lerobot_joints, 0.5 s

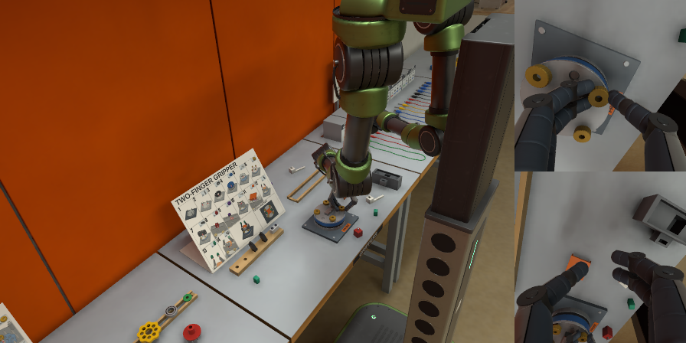R joints 32 -18 102 38 -68 108, 362 -320 921, 0 0 -100, -86 -51 0, 27, tips 0 -23 146, 12 21 146, -12 22 146. L joints -45 7 68 34 -96 58, 302 -90 873, 1 0 -100, -96 -27 -1, 15, tips 0 16 145, 12 -15 146, -12 -16 146. Torso joints 844. Base. Camera -292 983 1883, 57 -60 -56, -76 -64 -10
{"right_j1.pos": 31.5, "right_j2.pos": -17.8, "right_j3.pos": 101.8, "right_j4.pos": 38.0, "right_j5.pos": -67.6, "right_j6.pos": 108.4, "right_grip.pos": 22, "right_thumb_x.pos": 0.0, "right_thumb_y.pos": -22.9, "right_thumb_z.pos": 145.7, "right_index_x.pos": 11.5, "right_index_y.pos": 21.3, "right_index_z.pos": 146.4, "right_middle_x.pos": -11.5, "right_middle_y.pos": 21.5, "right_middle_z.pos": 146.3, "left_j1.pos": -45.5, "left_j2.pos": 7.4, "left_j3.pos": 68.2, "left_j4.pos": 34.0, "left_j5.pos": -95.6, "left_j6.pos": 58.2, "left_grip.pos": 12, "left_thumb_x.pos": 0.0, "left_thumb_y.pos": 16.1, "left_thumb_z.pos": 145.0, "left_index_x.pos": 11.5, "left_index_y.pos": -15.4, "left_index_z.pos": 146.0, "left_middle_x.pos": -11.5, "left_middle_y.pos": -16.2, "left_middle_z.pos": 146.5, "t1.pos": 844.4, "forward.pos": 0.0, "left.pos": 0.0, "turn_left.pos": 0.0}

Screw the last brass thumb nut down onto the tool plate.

{"right_j1.pos": 31.5, "right_j2.pos": -17.7, "right_j3.pos": 101.8, "right_j4.pos": 38.0, "right_j5.pos": -67.6, "right_j6.pos": 108.4, "right_grip.pos": 21, "right_thumb_x.pos": 0.0, "right_thumb_y.pos": -22.2, "right_thumb_z.pos": 145.6, "right_index_x.pos": 11.5, "right_index_y.pos": 21.1, "right_index_z.pos": 146.7, "right_middle_x.pos": -11.5, "right_middle_y.pos": 21.3, "right_middle_z.pos": 146.2, "left_j1.pos": -54.9, "left_j2.pos": 15.0, "left_j3.pos": 57.9, "left_j4.pos": -2.6, "left_j5.pos": -112.6, "left_j6.pos": -3.9, "left_grip.pos": 0, "left_thumb_x.pos": 0.0, "left_thumb_y.pos": 8.7, "left_thumb_z.pos": 141.8, "left_index_x.pos": 11.5, "left_index_y.pos": -10.7, "left_index_z.pos": 144.8, "left_middle_x.pos": -11.5, "left_middle_y.pos": -10.8, "left_middle_z.pos": 144.2, "t1.pos": 844.3, "forward.pos": 0.0, "left.pos": 0.1, "turn_left.pos": 0.0}
